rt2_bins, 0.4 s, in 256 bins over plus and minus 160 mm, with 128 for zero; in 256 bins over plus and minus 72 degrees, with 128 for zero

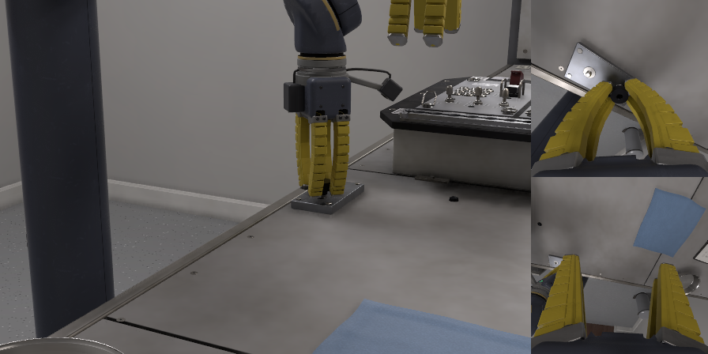R 591 -529 1030, 0 0 -100, -20 -98 0, 110. L 479 -279 804, 1 -3 -100, 35 -94 3, 18. Camera 540 -1278 1103, -13 95 -27, 99 13 0

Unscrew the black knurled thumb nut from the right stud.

0 128 128 128 128 128 128 0 128 128 128 129 126 52 216
